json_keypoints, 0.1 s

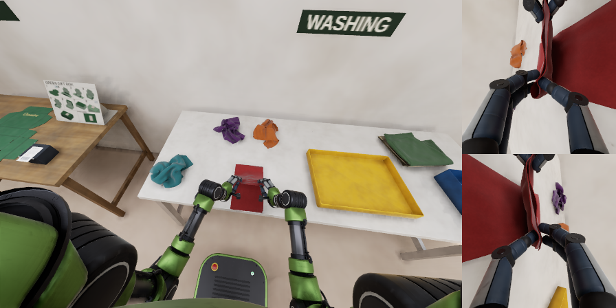R 519 -94 101, 78 47 -42, 48 0 88, 0, tips 0 -8 147, 12 8 148, -12 11 147. L 516 28 102, 78 -47 -42, -48 -1 -88, 0, tips 0 6 143, 12 -7 145, -12 -7 147. Base. Head 8 52. Camera 107 10 861, 61 9 -79, 14 -99 0
{"right": {"points": [425.9, -150.4, 152.1, 514.1, -94.0, 92.5, 523.8, -94.0, 110.4], "thumb": [0.0, -8.1, 146.5], "index": [11.5, 7.5, 148.1], "middle": [-11.5, 11.2, 147.5]}, "left": {"points": [422.3, 84.6, 152.2, 510.7, 28.3, 93.0, 520.3, 28.5, 110.5], "thumb": [0.0, 6.1, 143.3], "index": [11.5, -7.3, 145.4], "middle": [-11.5, -7.4, 146.7]}, "base": [0.0, 0.0, 0.000], "head": [0.140, 0.907]}

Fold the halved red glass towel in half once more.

{"right": {"points": [404.7, -150.0, 135.2, 490.8, -93.9, 72.5, 501.0, -93.9, 89.7], "thumb": [0.0, 1.3, 143.3], "index": [11.5, -0.7, 144.8], "middle": [-11.5, 4.3, 145.2]}, "left": {"points": [401.6, 85.4, 135.2, 487.7, 28.6, 73.1, 497.8, 28.6, 90.4], "thumb": [0.0, -1.6, 140.0], "index": [11.5, -1.5, 143.0], "middle": [-11.5, 2.8, 142.3]}, "base": [0.1, 0.0, 0.000]}
